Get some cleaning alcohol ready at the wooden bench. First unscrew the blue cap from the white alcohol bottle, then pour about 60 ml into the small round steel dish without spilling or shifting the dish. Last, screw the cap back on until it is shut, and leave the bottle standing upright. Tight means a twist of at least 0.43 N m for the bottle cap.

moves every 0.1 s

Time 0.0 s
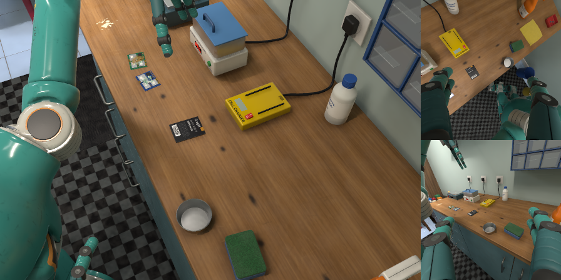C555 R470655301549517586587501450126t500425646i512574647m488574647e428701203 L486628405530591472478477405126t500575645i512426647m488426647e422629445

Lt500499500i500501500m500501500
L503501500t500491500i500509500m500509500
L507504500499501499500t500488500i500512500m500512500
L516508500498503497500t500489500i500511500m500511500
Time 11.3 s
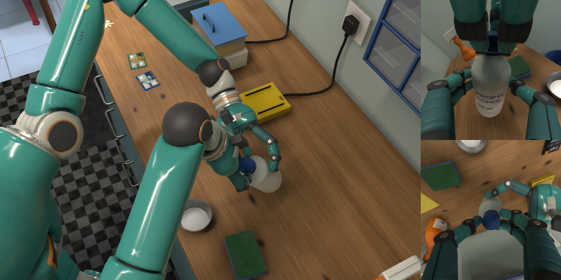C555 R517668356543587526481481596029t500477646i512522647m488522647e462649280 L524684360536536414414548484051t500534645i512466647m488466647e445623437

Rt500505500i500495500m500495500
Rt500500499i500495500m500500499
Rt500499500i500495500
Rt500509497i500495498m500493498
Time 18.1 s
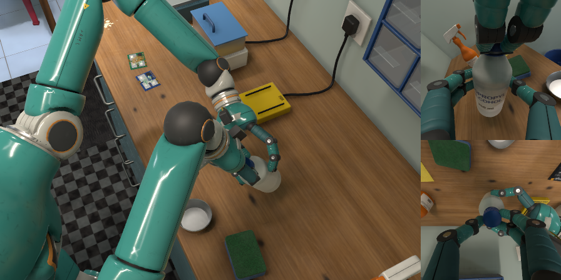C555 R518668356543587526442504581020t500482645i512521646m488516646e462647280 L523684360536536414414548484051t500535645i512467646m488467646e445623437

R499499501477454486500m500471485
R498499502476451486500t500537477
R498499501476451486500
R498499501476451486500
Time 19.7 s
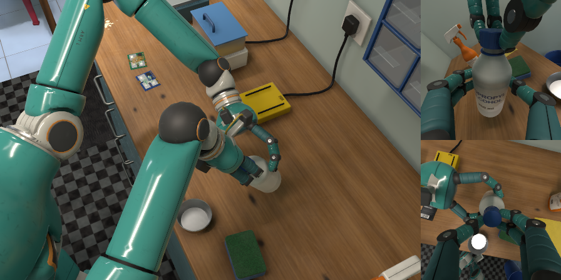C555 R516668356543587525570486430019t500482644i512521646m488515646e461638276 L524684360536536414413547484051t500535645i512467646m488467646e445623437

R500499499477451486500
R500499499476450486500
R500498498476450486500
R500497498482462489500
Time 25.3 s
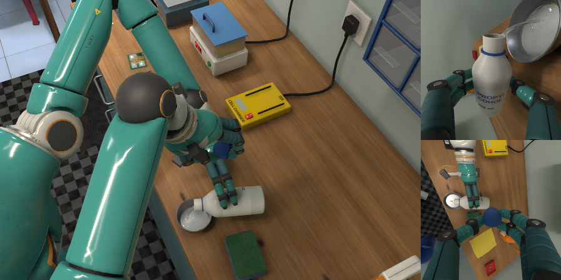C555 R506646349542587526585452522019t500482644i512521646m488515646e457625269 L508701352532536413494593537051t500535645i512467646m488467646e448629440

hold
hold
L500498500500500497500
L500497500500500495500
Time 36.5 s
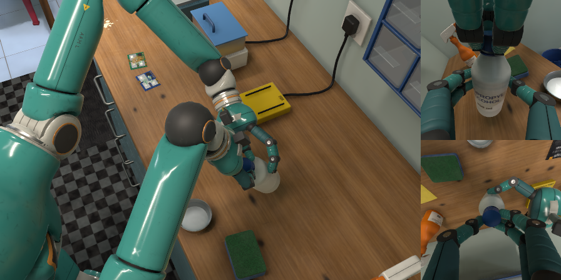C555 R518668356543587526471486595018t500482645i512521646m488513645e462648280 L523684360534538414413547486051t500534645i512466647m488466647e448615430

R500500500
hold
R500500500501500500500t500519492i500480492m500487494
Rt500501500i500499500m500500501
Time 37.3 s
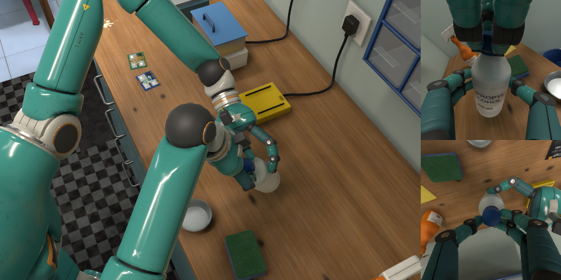C555 R519668356543586526471485595026t500477645i512524646m488516645e462648280 L523684360535538414413547485051t500534645i512466647m488466647e447615430

Rt500493500i500506500m500512500
Rt500496500i500503500m500511501
Rt500498500i500499500m500505501
Rm500501501
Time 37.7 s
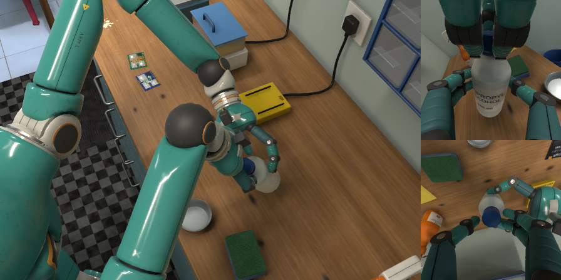C555 R519668356543586526472485595039t500472645i512528646m488527646e462649280 L523684360535538415413547484051t500534645i512466647m488466647e447615430

R499498499t500490500i500508500m500509500 L500500500500501500500
R497493498t500484500i500516500m500515500
R493486496
R489478494t500492500i500509500
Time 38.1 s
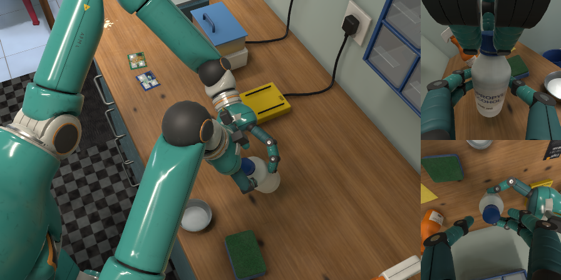C555 R517665355543586527471485595064t500459645i512540646m488539647e462647279 L523684360535538414413547485051t500534645i512466647m488466647e448615430

R484473490 L503499504499498500500
R480470487 L508500510498494500500
R476471484m500501500 L516500518496488501500
R473474482 L524501528493482503500
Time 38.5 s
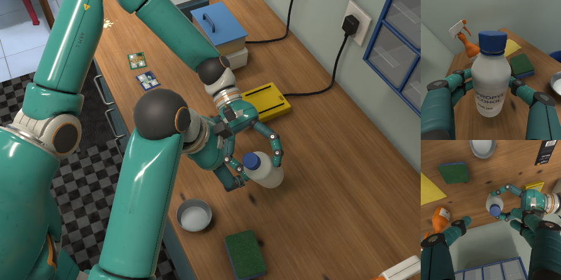C555 R509653350543586527471485595069t500456645i512543646m488542646e462641274 L527684364542535417414545476051t500534645i512466647m488466647e447616431

R473478482499500500500 L531501536491477503500
R475483483e498485480 L535502541490474503500
R480488487e496482479 L537501543489472503500
R487493491e496485485 L538501542489471503500
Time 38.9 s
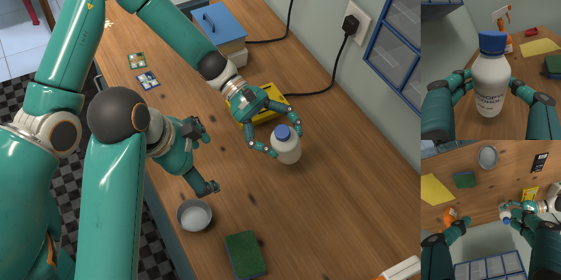C555 R498645343544586526471486595070t500456645i512543646m488543646e461635265 L543684382569527433428535440051t500534645i512466647m488466647e446621436

R494498495e498493494 L539502542489471504500
Re499496499 L539500543489472504500
L538500541490473503500
R500501500 L536500538491474503500
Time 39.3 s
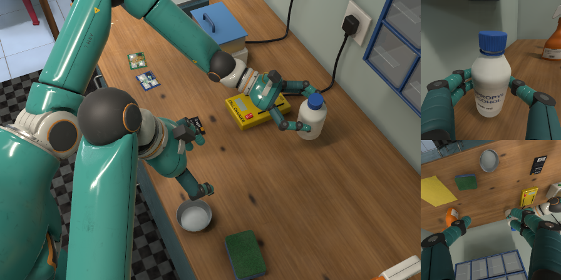C555 R496644342543586526472486595070t500456645i512543646m488543646e460633263 L560685400590523462457519412051t500534645i512466647m488466647e449627439

L534501535491475503500
L533505533491477502500
L531511530492479502500
L525518526494483502500
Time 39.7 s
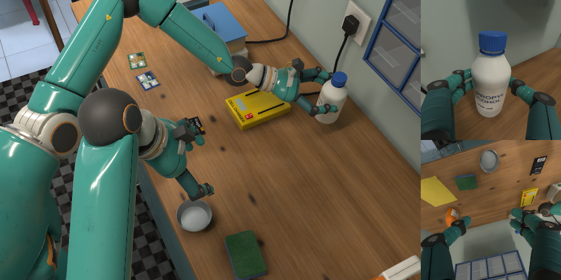C555 R496644342543586526471486595070t500456645i512543646m488543646e460633263 L574688416597524491489506401051t500534645i512466647m488466647e456635439

L520522521496487502500
L514522516497491501500
L510521511498494500500
L506517506499496500500
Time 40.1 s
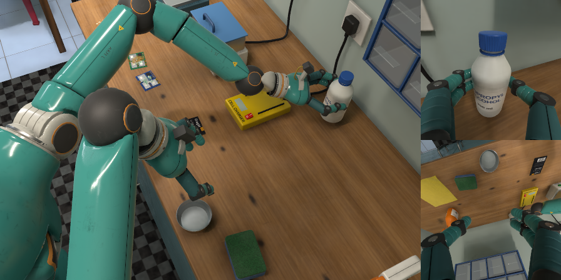C555 R496644342543586526471486595070t500456645i512543646m488543646e460633263 L581698423596526504504501400051t500534645i512466647m488466647e461648441

L503511502499498500500
L501507501
hold
L499503500
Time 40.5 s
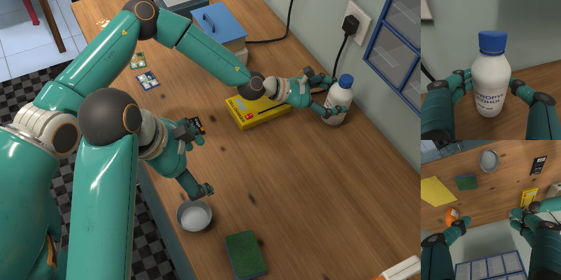C555 R496644341543586526471486595070t500456645i512543646m488543646e460633263 L582701424596526505505500400051t500534645i512466647m488466647e462651441

hold
hold
L500500500500500500500
hold
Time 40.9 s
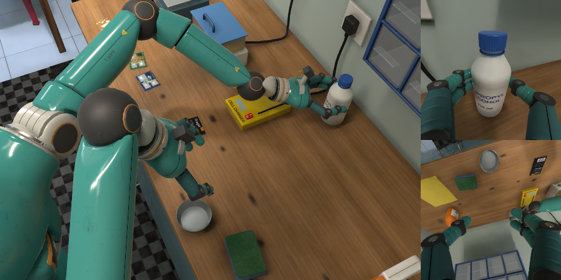C555 R496644341543586526471486595070t500456645i512543646m488543646e460634263 L582701424596526505506500400051t500534645i512466647m488466647e462651441

hold
hold
hold
Lt500458483
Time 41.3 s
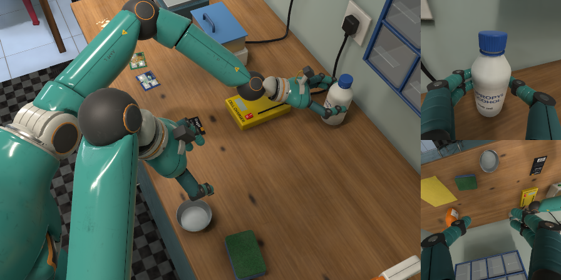C555 R496644342543586526471486595070t500456645i512543646m488543646e460633263 L582701424596526505506500400051t500534645i512466647m488466647e462651441

hold
hold
Lt500464487i500532490m500532490
Lt500484496i500514497m500514497
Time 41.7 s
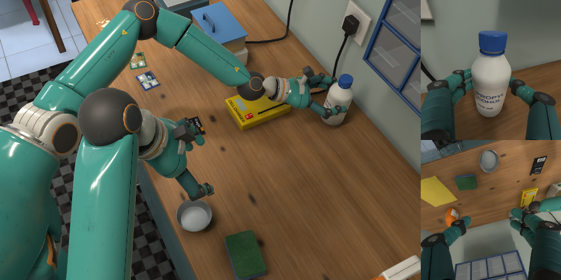C555 R496644342543586526471486595070t500456645i512543646m488543646e460633263 L582701424596526505506500400051t500534645i512466647m488466647e462651441

Lt500501500i500499500m500499500
Lt500502500i500498500m500498500
Lt500502500i500497500m500497500
Lt500503500i500497500m500497500
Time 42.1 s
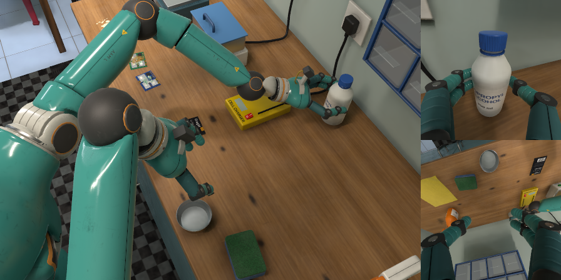C555 R496644342543586526471486595070t500456645i512543646m488543646e460633263 L582701424596526505506500400056t500537645i512464647m488464647e462651441

Lt500507500i500493500m500493500
Li500494500m500494500
Li500496500m500496500
hold
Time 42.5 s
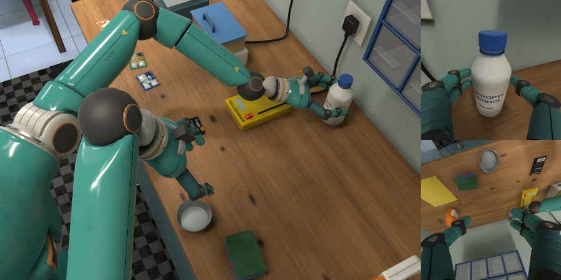C555 R496644342543586526471486595070t500456645i512543646m488543646e460633263 L582701424596526505506500400068t500543645i512458647m488458647e462651441

Lt500502501i500498500m500498500
L497500500t500510501i500490500m500490500
L492500499t500515500i500485500m500485500
L484497499
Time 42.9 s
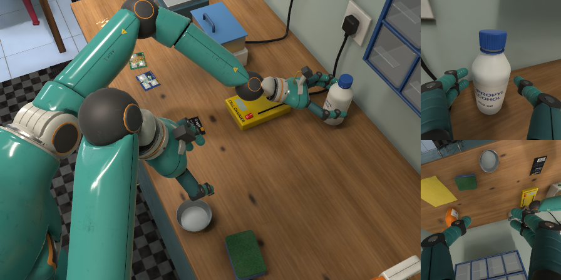C555 R497644342543586526471486595070t500456645i512543646m488543646e460633263 L580701424596526505506500400086t500552646i512449647m488449647e461649441

L477494499
L471488499500500501500
L467484498t500501500
L466479498
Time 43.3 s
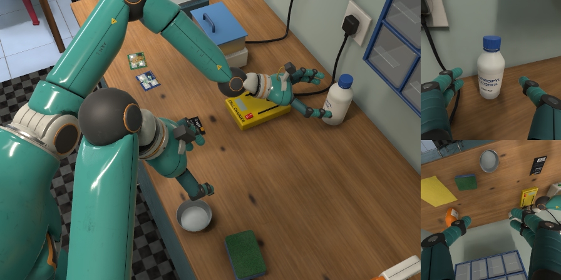C555 R496644342543587526471486595070t500456645i512543646m488543646e460633263 L568696423596526505506500400099t500559645i512443647m488443647e456633438

L465476498
L472478499
L481485500
L490493500
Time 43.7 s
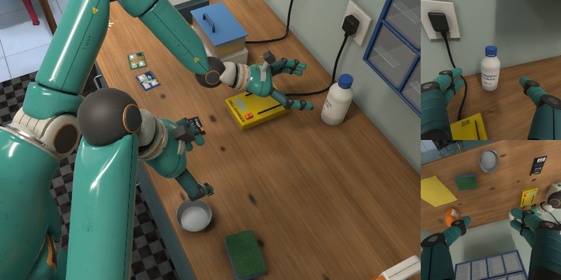C555 R496644341543586526471486595070t500456645i512543646m488543646e460633263 L556687423596526505505500400099t500559645i512443647m488443647e449618432

hold
hold
hold
hold
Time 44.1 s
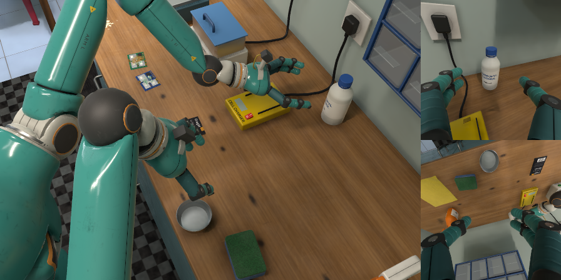C555 R496644342543586526471486595070t500456645i512543646m488543646e460633263 L555687423596527505505500400099t500559645i512443647m488443647e448617432

hold
hold
hold
hold
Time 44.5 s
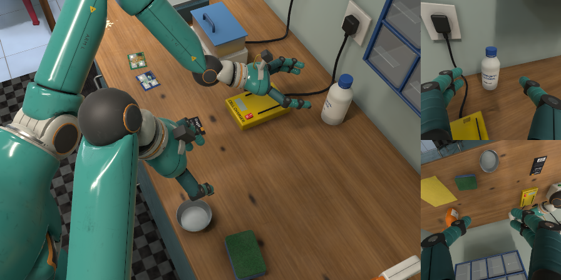C555 R496644342543586526471486595070t500456645i512543646m488543646e460633263 L555687423596527505505500400099t500559645i512443647m488443647e448617432

hold
hold
hold
hold
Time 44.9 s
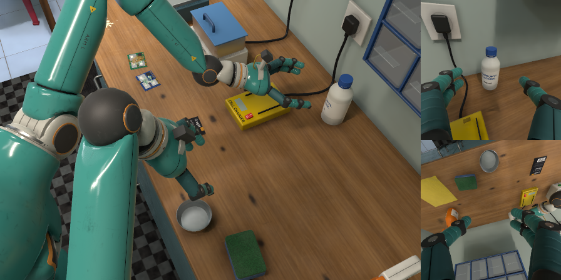C555 R496644342543586526471486595070t500456645i512543646m488543646e460633263 L555687423596527505505500400099t500559645i512443647m488443647e448617432

hold
hold
hold
hold
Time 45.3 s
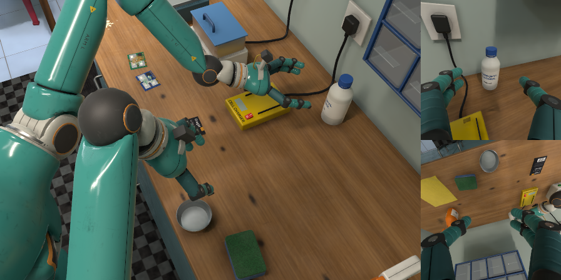C555 R496644342543586526471486595070t500456645i512543646m488543646e460633263 L555687423596527505505500400099t500559645i512443647m488443647e448617432

done
